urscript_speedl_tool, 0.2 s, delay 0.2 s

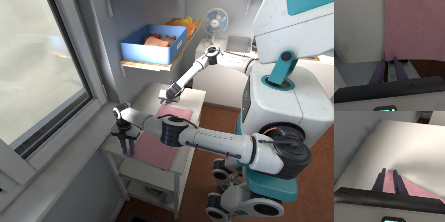R -38 728 917, -28 79 55, 95 31 3, 26. L -220 732 507, -4 99 -15, 97 0 -26, 31. Base. Camera 1545, -2 66 75, 100 2 0

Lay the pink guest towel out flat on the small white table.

speedl(in_tool([0.037, 0.003, -0.078, 0.37, -0.10, -0.47]), a=5) # right
rq_move(203) # right
speedl(in_tool([0.019, 0.003, -0.082, 0.00, 0.36, -0.18]), a=5) # left
rq_move(195) # left
set_base([0.000, 0.000, 0.00])
